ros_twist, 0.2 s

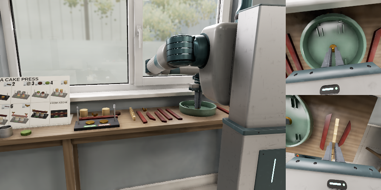R 535 -314 88, 0 0 -100, 14 -99 0, 11. L 566 -70 36, 0 0 -100, 16 -99 0, 13. Base. Camera -671 491 401, 97 -14 -21, -14 -99 0

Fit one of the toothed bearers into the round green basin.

right_twist: {linear: {x: -0.002, y: 0.001, z: 0.001}, angular: {x: 0.00, y: 0.00, z: 0.00}}
right_gripper: {position: 0.000}
left_twist: {linear: {x: 0.000, y: 0.000, z: 0.000}, angular: {x: -0.01, y: -0.01, z: 0.00}}
left_gripper: {position: 0.024}
cmd_vel: {linear: {x: 0.000, y: 0.000}, angular: {z: 0.00}}
